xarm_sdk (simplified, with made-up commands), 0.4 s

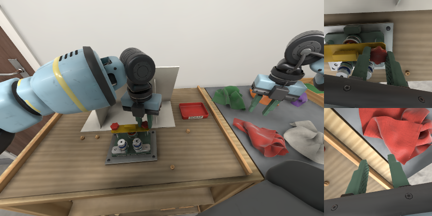R 380 -466 1002, 0 0 -100, -71 -70 0, 34. L 481 -62 973, 0 0 -100, -51 -86 0, 26. Base. Camera 203 -28 1289, 71 -25 -66, -33 -94 0
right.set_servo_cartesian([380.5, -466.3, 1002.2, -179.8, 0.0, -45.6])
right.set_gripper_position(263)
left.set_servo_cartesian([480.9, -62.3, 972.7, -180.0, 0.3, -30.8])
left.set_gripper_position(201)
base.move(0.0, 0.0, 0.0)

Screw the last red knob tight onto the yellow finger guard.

right.set_servo_cartesian([380.5, -466.4, 1002.4, -179.8, 0.0, -45.6])
left.set_servo_cartesian([480.9, -62.3, 972.7, -180.3, 0.0, -84.9])
left.set_gripper_position(0)
base.move(0.1, 0.1, 0.0)
